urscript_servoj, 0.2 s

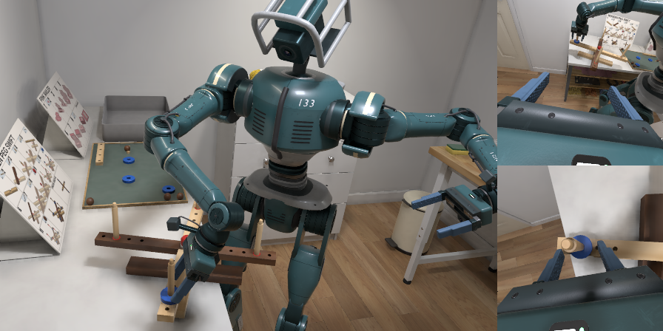R joints 82 5 -102 70 -118 91 123, 552 -55 136, 30 -39 -87, -80 -61 -1, 63. L joints 89 136 -101 113 -24 77 -97, 209 426 302, 49 -79 -37, -85 -53 0, 110. Torso joints 462. Base. Camera 1141 329 796, -83 -34 -44, -42 90 10
servoj([1.4383, 0.0801, -1.7784, 1.2295, -2.0672, 1.5857, 2.1444]) # right
rq_move(108) # right
servoj([1.5531, 2.3671, -1.7566, 1.9740, -0.4225, 1.3469, -1.6852]) # left
rq_move(0) # left
set_torso([0.462])
set_base([0.000, 0.000, 0.0000])

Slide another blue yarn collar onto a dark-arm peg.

servoj([1.5004, 0.0904, -1.7376, 1.2823, -2.0250, 1.6551, 2.1444]) # right
